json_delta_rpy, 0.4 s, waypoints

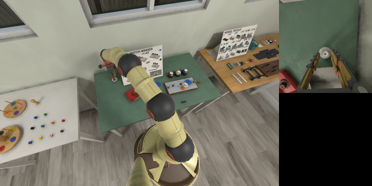R 695 383 43, 0 0 -100, 99 14 0, 42. Base. Camera 45 191 886, 47 -5 -88, -9 -100 0

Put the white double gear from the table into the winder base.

{"arm": {"position": {"x": -1.1, "y": -0.7, "z": -12.0}}}
